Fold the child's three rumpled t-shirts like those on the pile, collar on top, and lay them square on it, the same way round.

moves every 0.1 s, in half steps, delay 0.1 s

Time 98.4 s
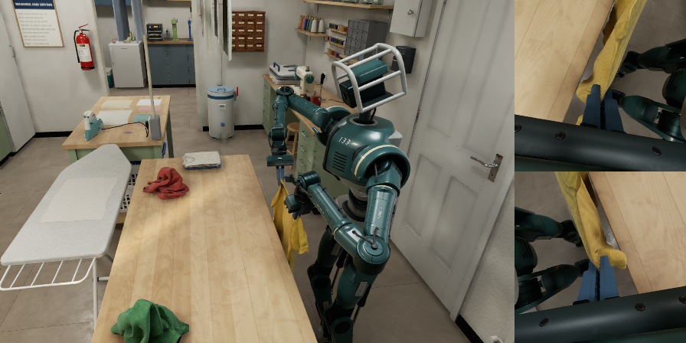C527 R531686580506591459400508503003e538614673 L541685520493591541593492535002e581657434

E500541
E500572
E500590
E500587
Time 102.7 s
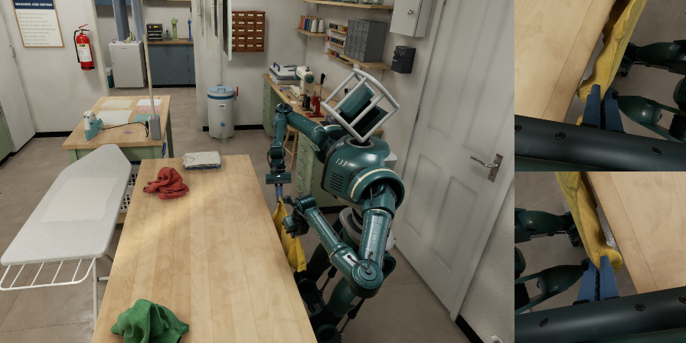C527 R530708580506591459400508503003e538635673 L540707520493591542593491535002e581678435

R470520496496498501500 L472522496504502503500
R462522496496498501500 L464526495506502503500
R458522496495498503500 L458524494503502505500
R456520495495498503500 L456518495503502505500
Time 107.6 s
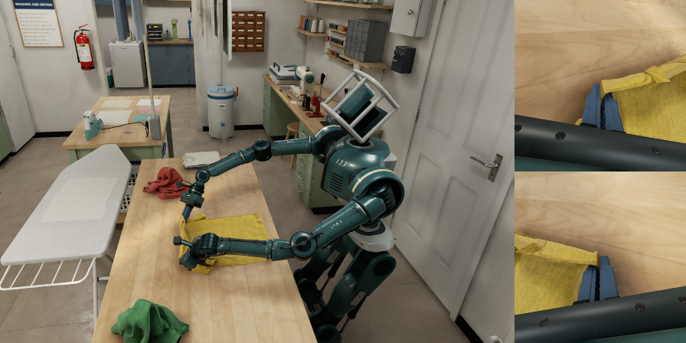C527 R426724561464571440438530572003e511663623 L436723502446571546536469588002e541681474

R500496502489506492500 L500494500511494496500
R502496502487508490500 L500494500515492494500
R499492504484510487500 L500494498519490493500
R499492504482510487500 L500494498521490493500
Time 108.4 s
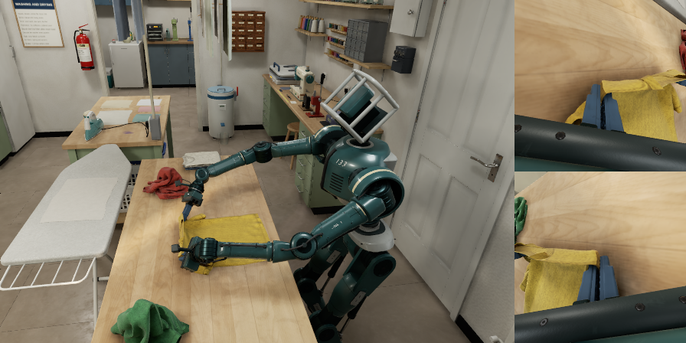C527 R427722560468564430452552570003e512666624 L436721502446564555522448582002e541682474

R499492504482510487500 L501494496521488493500
R499494506482510487500 L499494496519488493500
R497494504484512487500 L499494494519490493500
R497494504485510490500 L501494494517490492500
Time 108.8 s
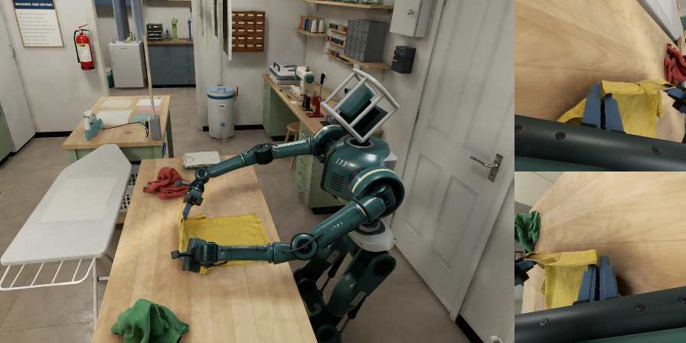C527 R427720560469558425463565566003e513669625 L436719502445558560514435575002e541683475

R499494506487508492500 L501494494513492494500
R499496508493506493500 L499494494510494498500
R497498508497504495500 L499498494506496499500
hold
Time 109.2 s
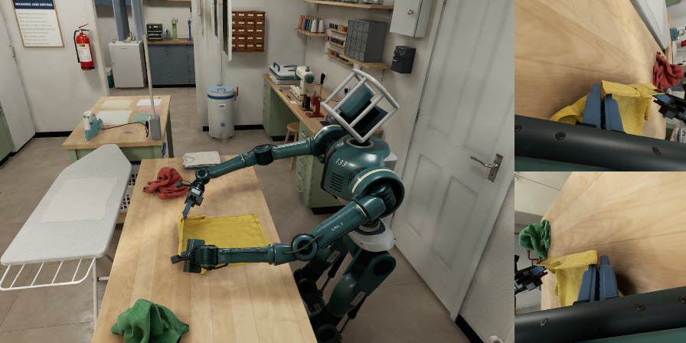C527 R427719560468554422471573562003e513671625 L436718502444554563507427568002e542683475

R497500506498502500500
hold
hold
R497502504501500504500 L498500498497502504500
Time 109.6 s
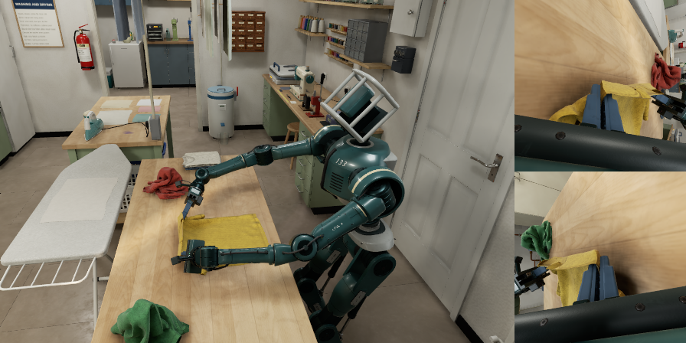C527 R427719560468553421472574561003e513671625 L436718502444553563507427568002e542683475

R498506500505496509500 L498502502495504505500
R500506498505496509500 L498502502495504507500
R500504498505496509500 L498504500495504507500
R500504500 L500504500495502505500
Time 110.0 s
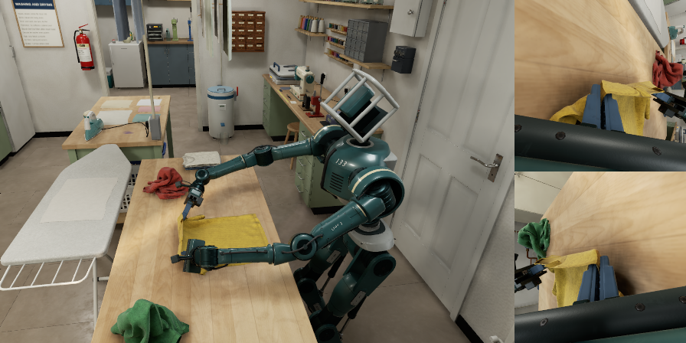C527 R427719559468553422467571562003e513671625 L436719503444553564511429569002e541683475

hold
hold
hold
hold
R500500502500500500522 L498498498500500500522
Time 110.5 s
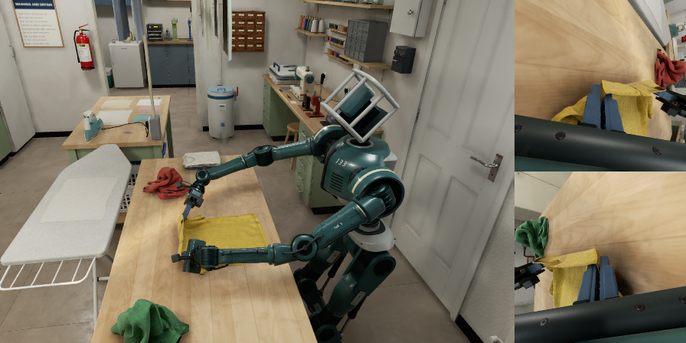C527 R427720559468554422465570563003e513671625 L436719503444553563513430571002e542684475

hold
L500498498
hold
hold
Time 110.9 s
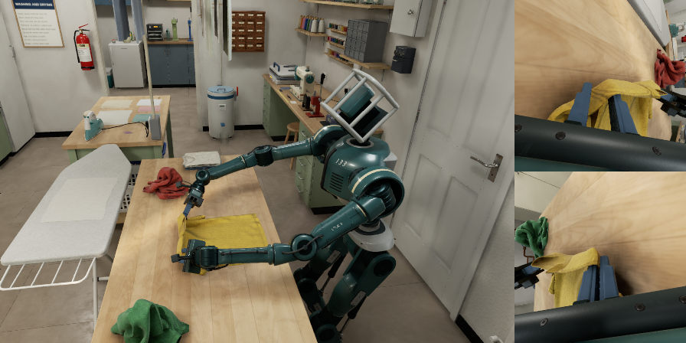C527 R427720560467554422465570563003e513671625 L436719503444553563513430571024e542684475

hold
hold
hold
hold
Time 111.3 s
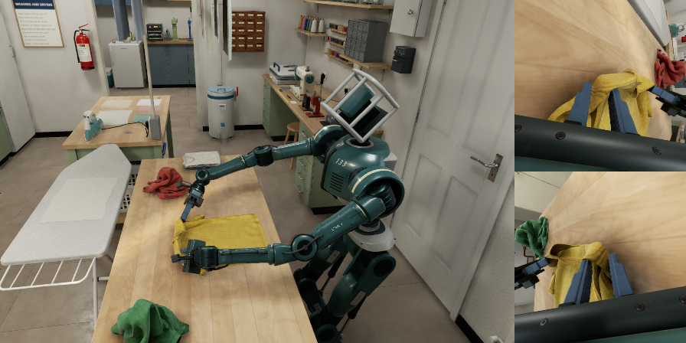C527 R427720559467554422465570563025e513671625 L436719503444553563513430571024e542684475

hold
hold
R501496504502498502500 L503498496500502500500
R504494511 L507498493498502502500
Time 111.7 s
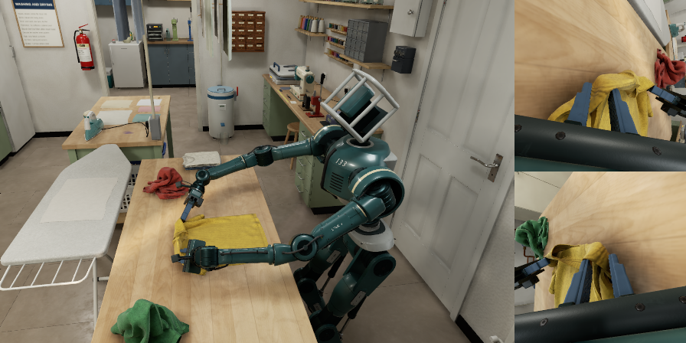C527 R427720559468554422465570563025e513671625 L436719503444553563513430571024e542684475

R507490523504498503500 L515492484496502501500
R509488532506496503500 L522488475494504501500
R514480543507492505500 L528482462493506503500
R517476549509490507500 L531476456489508504500
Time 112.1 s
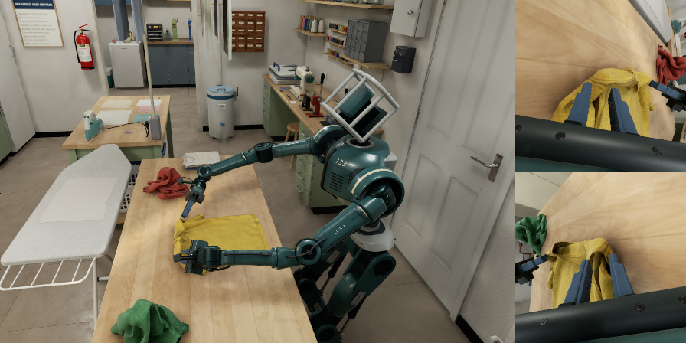C527 R428718565468556423461567564025e514670631 L439717499445555563516433573024e544685471

R518472553513490510500 L531474454483510506500
R519472551519488511500 L531472456479512505500e521486453
R521474550523488511500 L533472458475514504500
R521472548524488514500 L534468463473514504500
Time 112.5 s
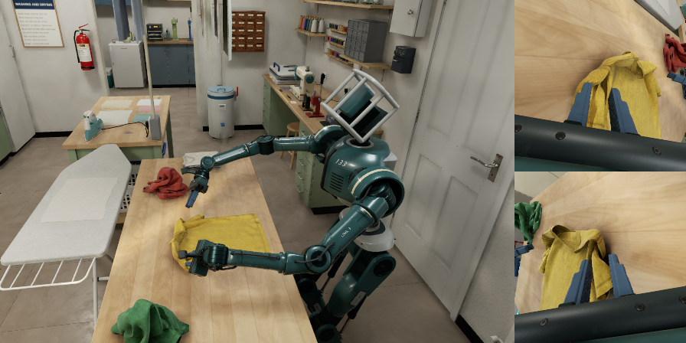C527 R432712576470561427451556567025e516665643 L446711489447561559524444579024e550685461

R523470548524488514500 L534468465473512506500
R521466548525486512500 L532468462475512506500
R522466544525488512500 L530466462475512504500
R520466541523488511500 L528462464475512504500
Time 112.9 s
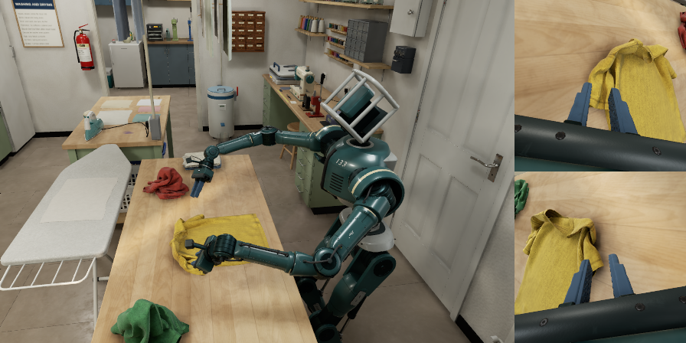C527 R436705587469571436440538571025e520657653 L453704481450570551533461586024e555681453

R517470535519490509500 L525468471477510503500
R510474528517492507500 L517476478481508503500
R508482517511494506500 L510484485488506502500
R505490509506496503500 L505490493494504501500
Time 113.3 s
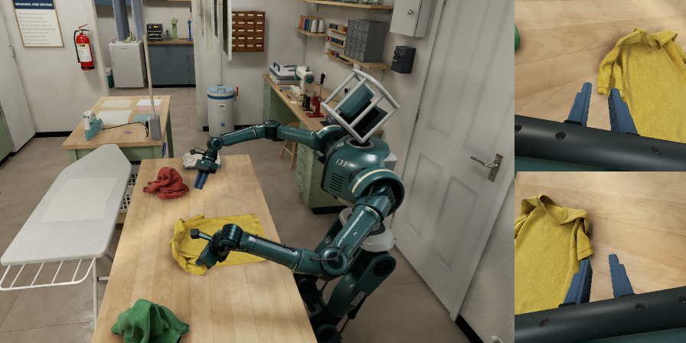C527 R439699594468576444434524571025e523651658 L458698476451576543540476589024e558677448

L503496496
R500498502
hold
hold
hold
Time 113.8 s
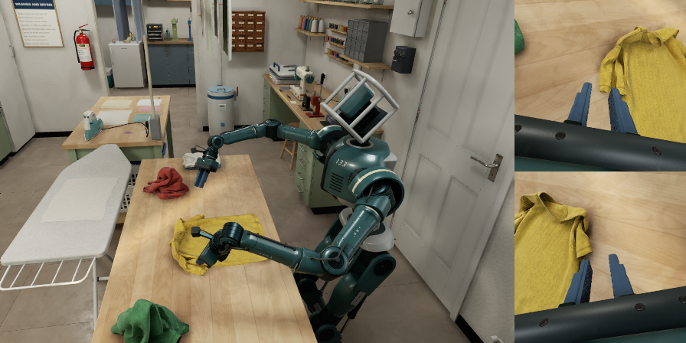C527 R440698594468577445432522570025e523650659 L459697475451577542541478588024e558676447

R499502494502500500509 L499502504498500498508
R500502486504502499500 L499504508496500497500
R500504476507504497500 L498506514494500497500
R501508466511504496500 L497510518491500495500
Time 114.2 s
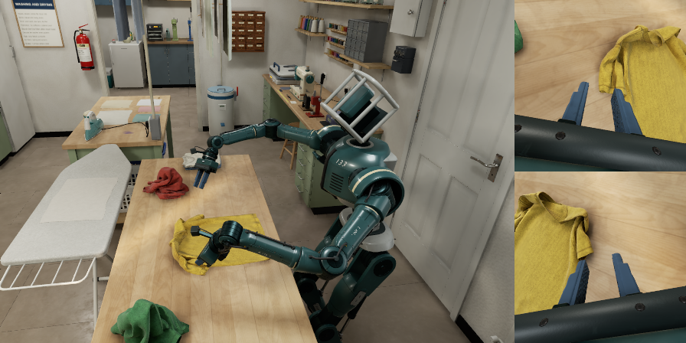C527 R440699593468578447433521572034e523650658 L459698476452578541541479589032e557676448

R503512454515506494500 L498516528487498490500
R504516446517510492500 L499522534484498487500
R503520442520512491500 L499526534482498485500
R503528442524512489500e468478428 L499532532480498483500
